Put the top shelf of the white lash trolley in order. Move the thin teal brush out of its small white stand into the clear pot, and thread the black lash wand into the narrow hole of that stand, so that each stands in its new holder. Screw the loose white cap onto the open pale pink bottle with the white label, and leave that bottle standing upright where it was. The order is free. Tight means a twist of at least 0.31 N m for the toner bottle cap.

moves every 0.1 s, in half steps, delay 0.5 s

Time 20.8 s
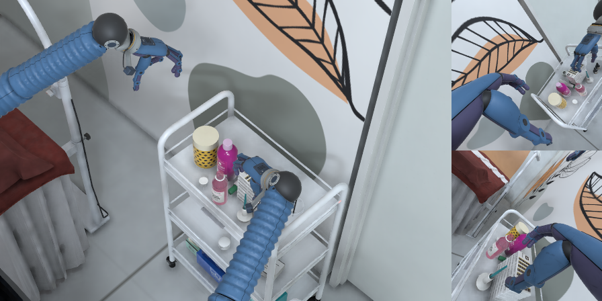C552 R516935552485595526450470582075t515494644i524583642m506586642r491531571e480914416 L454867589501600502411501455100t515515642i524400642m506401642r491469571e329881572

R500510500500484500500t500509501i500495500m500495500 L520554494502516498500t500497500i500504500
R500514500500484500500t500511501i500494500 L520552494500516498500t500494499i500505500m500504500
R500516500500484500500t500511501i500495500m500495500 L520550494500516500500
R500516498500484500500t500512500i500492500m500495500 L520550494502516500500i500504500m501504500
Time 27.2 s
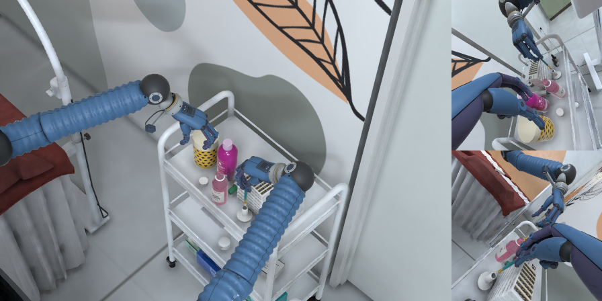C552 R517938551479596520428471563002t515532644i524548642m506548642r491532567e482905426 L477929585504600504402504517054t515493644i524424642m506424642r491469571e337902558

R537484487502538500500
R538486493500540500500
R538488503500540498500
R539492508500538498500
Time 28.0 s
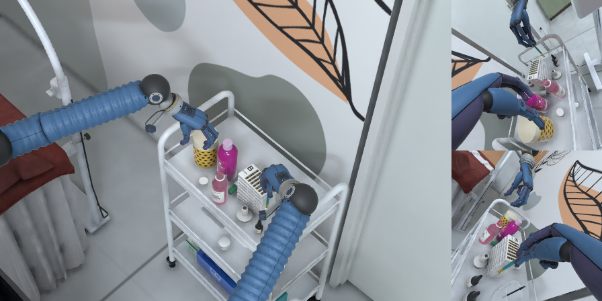C552 R534930543493595530474470592001t515532644i524548642m506548642r491532567e484916406 L477929585504600504402503517054t515493644i524424642m506424642r491469571e337902558

R532500512500538498500
R522510510499538496500
R506526509498536489500
R492540511495534483500
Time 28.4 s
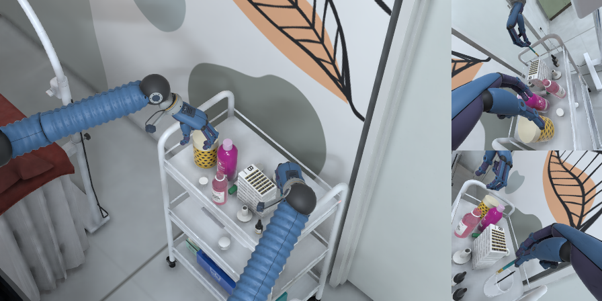C552 R544930546502595530501470595001t515532644i524548642m506548642r491532567e483916407 L477929585504600504402503517054t515493644i524424642m506424642r491469571e337902558

R482550511494528478500
R475556511492522476500
R475560511491516474500
R477562512491512474500e478516506
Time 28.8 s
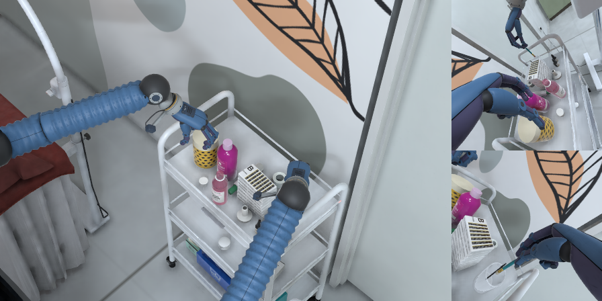C552 R550933548513595527526470592001t515532644i524548642m506548642r491532567e479919409 L477929585504600504402503517054t515493644i524424642m506424642r491469571e337902558

R484550507494508480500e494506501
R494536501496504489500
R498524498499502496500
R503518496
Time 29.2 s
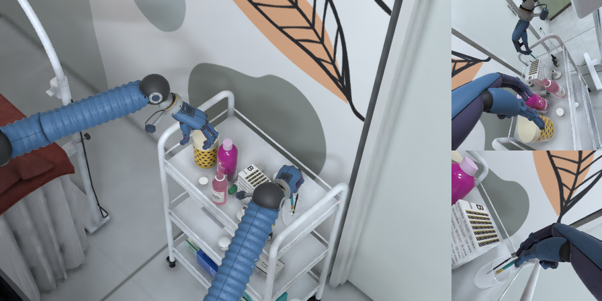C552 R547945550532593519537469588001t515532644i524548642m506548642r491532567e470926411 L477929585504600504402503517054t515493644i524424642m506424642r491469571e337902558

R503508496500500498500
hold
hold
R498498498
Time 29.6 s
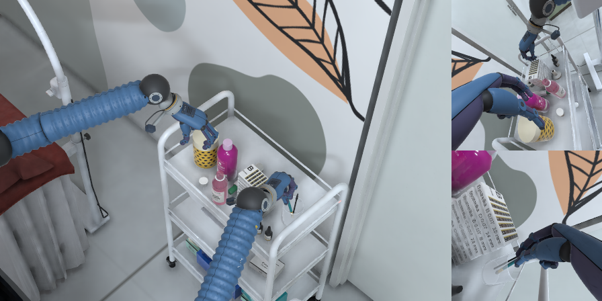C552 R546954551541590515537469587001t515532644i524548642m506548642r491532567e468928410 L477929585504600504402503517054t515493644i524424642m506424642r491469571e337902558

R500500498t500501500i500500499m500500499
R500502498t500498500i500504500m500504500r500499502
R500502498t500499500m500503500r500499503
Rt500496500i500506500m500506500
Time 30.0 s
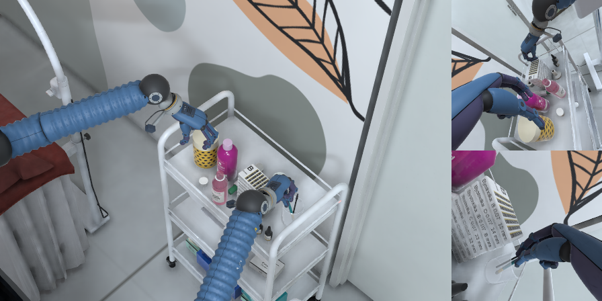C552 R546955551542590515537468587001t515532644i524548642m506548642r491532567e468928410 L477929585504600504402503517054t515493644i524424642m506424642r491469571e337902558

R498494498t500498500i500503500m500503500
R498490498t500495500i500505500m500505500
R496486497t500493500i500506500m500506500
R492470500t500492500i500507500m500507500
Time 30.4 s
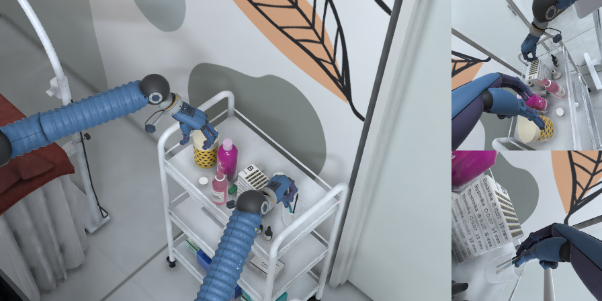C552 R546956551542590515537468587005t515531644i524551642m506551642r491532569e468929410 L477929585504600504402503517054t515493644i524424642m506424642r491469571e337902558

R489454504
R492450509499500504500
R500460510498500508500t500499500i500499500m500499500
R514476511495502517500i500499500m500499500
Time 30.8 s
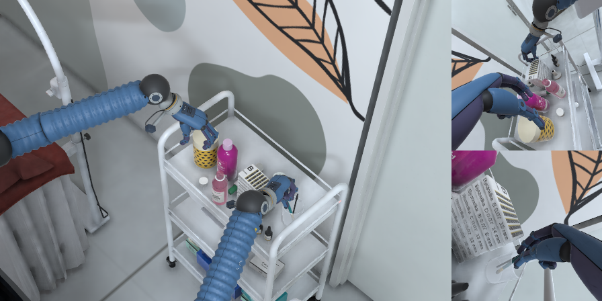C552 R546955551542590515537468587015t515527644i524557642m506557642r491531570e468929410 L477929585504600504402503517054t515493644i524424642m506424642r491469571e337902558

R528494514493504527500t500501500e537446542
R535498517494504531500t500503500e541434549
R540502514494502531500t500508500i499498499m500498499r500501497e532436555
R538502516494502531500t500501500i499500500m501500500r500500501
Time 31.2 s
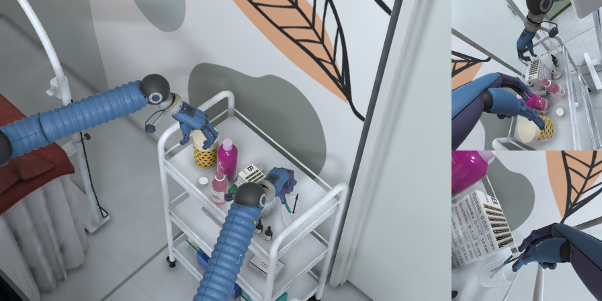C552 R545947553540591514538470587024t515522644i524562642m506562642r491531570e469926413 L477929585504600504402503517054t515493644i524424642m506424642r491469571e337902558

R534502515494502529500t500504500i500498500m500498500r500500499
R520498510496502520500t500497500m500499501r500499502
hold
Rr500500501
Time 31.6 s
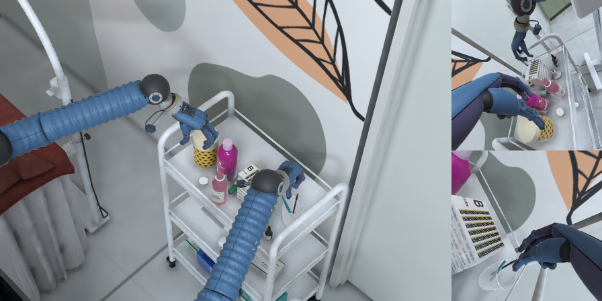C552 R551947556520598508545483588020t515525644i524560642m506560642r491532570e476915421 L477929585504600504402503517054t515493644i524424642m506424642r491469571e337902558

hold
R499498496t500499500
R496510491503500496500
R492522486503500493500
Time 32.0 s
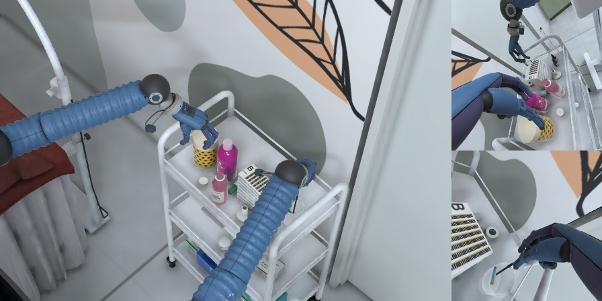C552 R555948559505600505548493588018t515526644i524559642m506559642r491531570e479906430 L477929585504600504402503517054t515493644i524424642m506424642r491469571e337902558

R492526486
R496520491
R497520493
R497518493
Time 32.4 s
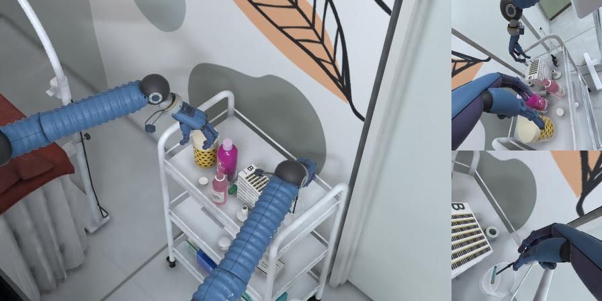C552 R555949558507600506548492587019t515524644i524558642m506559642r491531571e479908428 L477929585504600504402503517054t515493644i524424642m506424642r491469571e337902558

R499510496
hold
R498496498
Rt500501500i500499501m500498500
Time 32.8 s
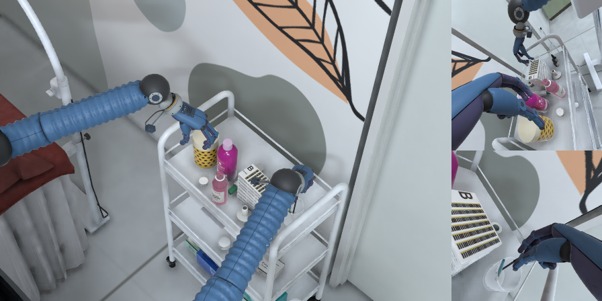C552 R554955556509599506548490587019t515524644i524558642m506559642r491531571e477911426 L477929585504600504402503517054t515493644i524424642m506424642r491469571e337902558

Rt500505500i500496501m500495500
Ri500495500m500495500
Ri500494500m500495500
Rt500504500i500494500m500495500
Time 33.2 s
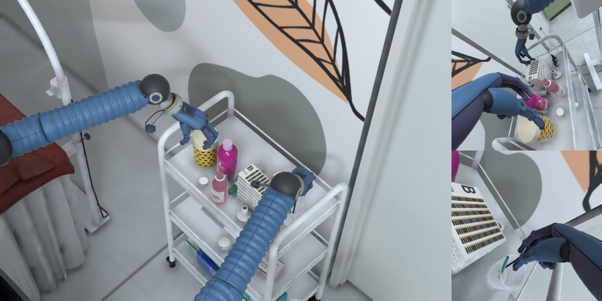C552 R554957556509599506548490587019t515524644i524558642m506559642r491531571e477912426 L477929585504600504402503517054t515493644i524424642m506424642r491469571e337902558

Rt500504499i500495500m500495500
Ri500494499m500495499
Rt500503499i500495499m500495499
Rt500501500i500499500m500499500
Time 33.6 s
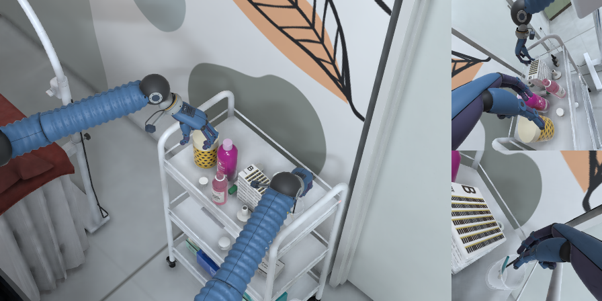C552 R554957556509599506548490587010t515529644i524554642m506553642r491531571e477912425 L477929585504600504402503517054t515493644i524424642m506424642r491469571e337902558

Rt500501500i499500500r500500499
R498494498r500500498
R500482500t500503500i499498499m500498499r500500497
R502468502502498498500i500498499
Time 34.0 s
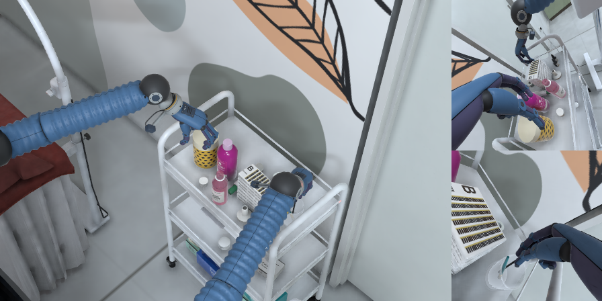C552 R554957556509599506548490587000t515533644i524547642m506548642r491531571e477912425 L477929585504600504402503517054t515493644i524424642m506424642r491469571e337902558

R500454498507496497500
R498446491511492498500r500501499
R495436485515486497500
R495430483519484496500
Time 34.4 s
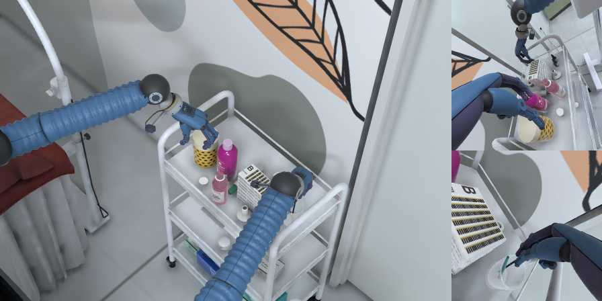C552 R554956556509599506548490587000t515533644i523548642m506548642r491531569e477912426 L477929585504600504402503517054t515493644i524424642m506424642r491469571e337902558

R496428479521484496500
R496432481519484496500
R496458487513488496500
R497484495
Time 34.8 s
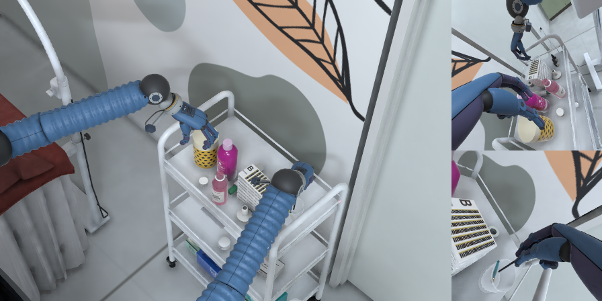C552 R553945556511598514542483589000t515533644i524547642m506547642r491532567e479913421 L477929585504600504402504517054t515493644i524424642m506424642r491469571e337902558

hold
hold
hold
R480488486500484500500
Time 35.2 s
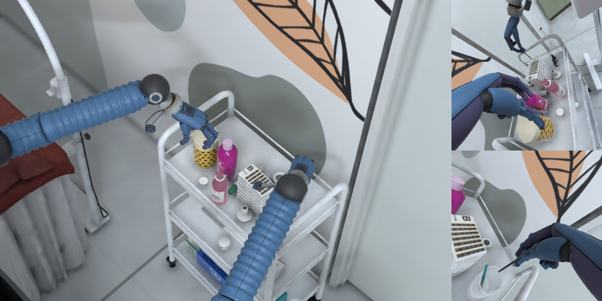C552 R553933553512595528531470590000t515533644i524547642m506547642r491532567e481915413 L477928585504600504402503517054t515493644i524424642m506424642r491469571e337902558

R461482472500468500500
R452482466500462500500
R449484470500460500500
R452490474500460500500
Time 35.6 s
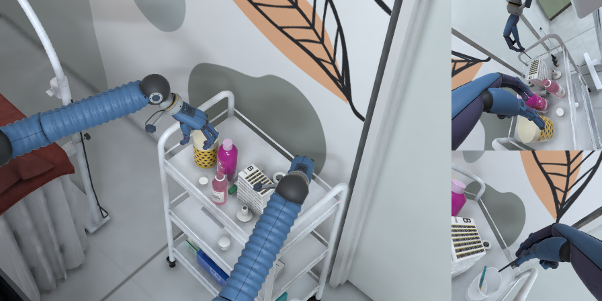C552 R553933553511595528531470590000t515533644i524547642m506547642r491532567e481915413 L477929585504600504402503517054t515493644i524424642m506424642r491469571e337902558

R455496479500460500500
R460500486500460502500
R461504490500460502500
R463506493500460502500
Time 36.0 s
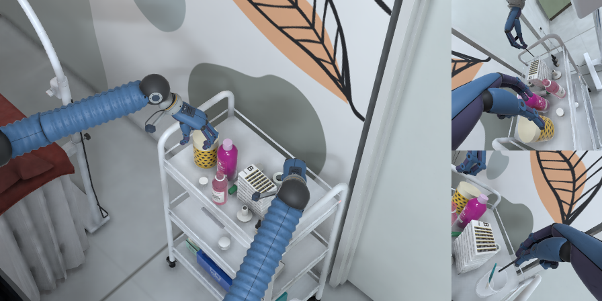C552 R543930548505595530507469595000t515533644i524547642m506547642r491532567e484916406 L477928585504600504402503517054t515493644i524424642m506424642r491469571e337902558

R463508493500460502500
R464506497500460500500
R465506501498460500500
R463508511498462502500
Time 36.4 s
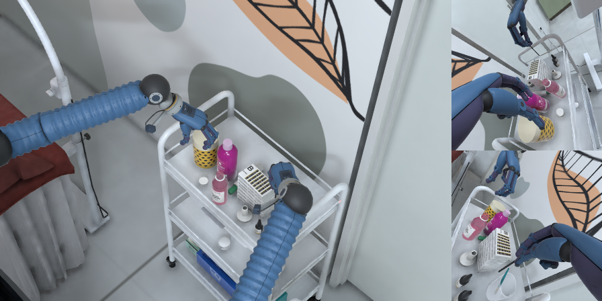C552 R535930544497595530480470593000t515533644i524547642m506547642r491532567e486915404 L477929585504600504402503517054t515493644i524424642m506424642r491469571e337902558

R462510519500462502500
R462512529500460500500
R463514534500462500500
R470516531500470500500
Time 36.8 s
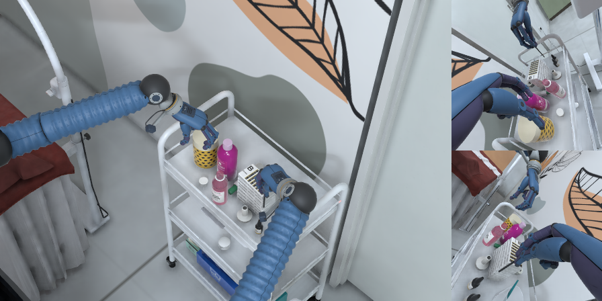C552 R527932544488595528454470583000t515533644i524547642m506547642r491532567e486912408 L477929585504600504402503517054t515493644i524424642m506424642r491469571e337902558

R478520520498478500500
R488524510498488500500
R496524501
R498516498
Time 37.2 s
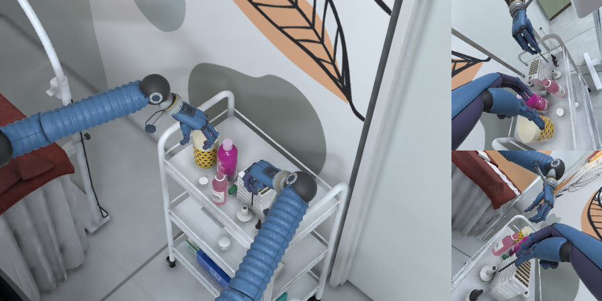C552 R519936549481595524432470567000t515533644i524547642m506547642r491532567e485906420 L477929585504600504402503517054t515493644i524424642m506424642r491469571e337902558

hold
hold
hold
hold
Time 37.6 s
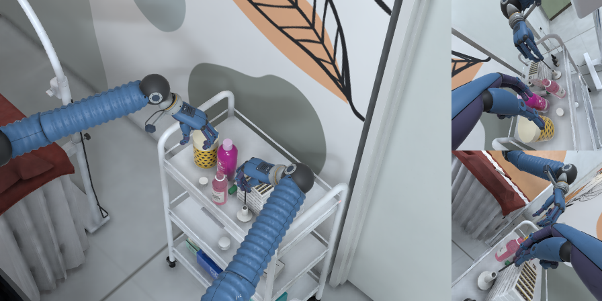C552 R516942552478595521426470560000t515533644i524547642m506547642r491532567e483903426 L477929585504600504402503517054t515493644i524424642m506424642r491469571e337902558

hold
hold
R501496496
hold
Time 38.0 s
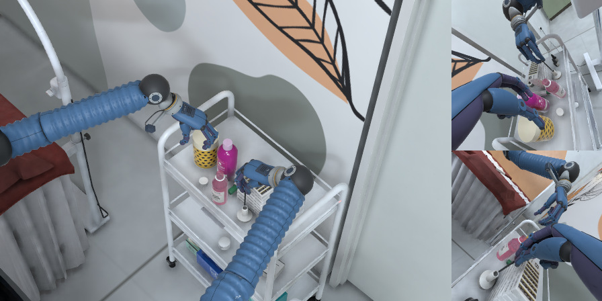C552 R516942553478595521426470560000t515533644i524547642m506547642r491532567e483903427 L477929585504600504402503517054t515493644i524424642m506424642r491469571e337902558

hold
hold
R499502496
R499508496
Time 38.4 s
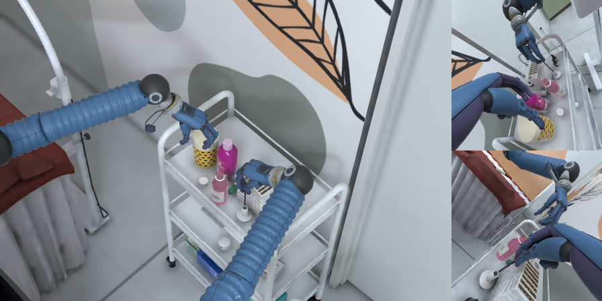C552 R516942553478595521426470560000t515533644i524547642m506547642r491532567e483903427 L477929585504600504402503517054t515493644i524424642m506424642r491469571e337902558

R499514496
R498518498
R498520498
R498518498
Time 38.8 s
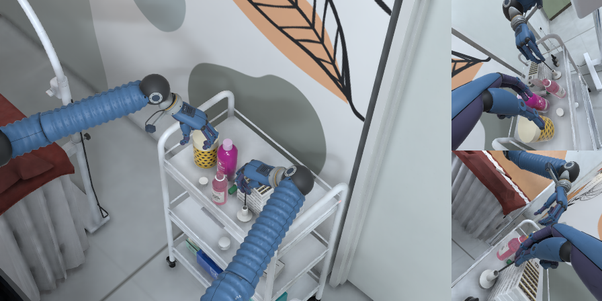C552 R516943552478595521426470560000t515533644i524547642m506547642r491532567e483904426 L477929585504600504402503517054t515493644i524424642m506424642r491469571e337902558

R500520498
R500520498
R498520498
R498518498
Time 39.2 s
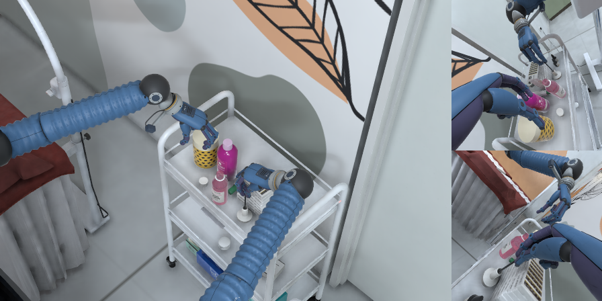C552 R516947552478595521426470560000t515533644i524547642m506547642r491532567e482905427 L477929585504600504402503517054t515493644i524424642m506424642r491469571e337902558

R499512496
hold
R498496498
hold
